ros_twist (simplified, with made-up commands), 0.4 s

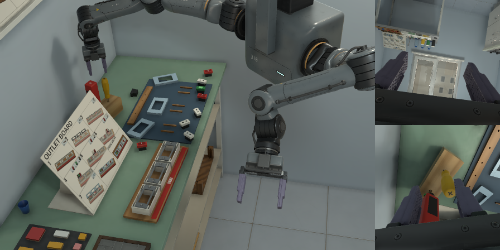R 425 -734 227, 0 1 -100, -92 39 0, 55. L 511 431 420, 66 56 -50, -64 77 0, 94. Base. Camera 1136 1103 1403, -42 -66 -62, -81 58 -7

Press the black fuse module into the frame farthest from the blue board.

right_twist: {linear: {x: -0.088, y: -0.039, z: -0.035}, angular: {x: 0.00, y: 0.00, z: 0.73}}
right_gripper: {position: 0.055}
left_twist: {linear: {x: 0.000, y: 0.000, z: 0.000}, angular: {x: 0.00, y: 0.00, z: 0.00}}
left_gripper: {position: 0.094}
cmd_vel: {linear: {x: 0.000, y: 0.000}, angular: {z: 0.000}}
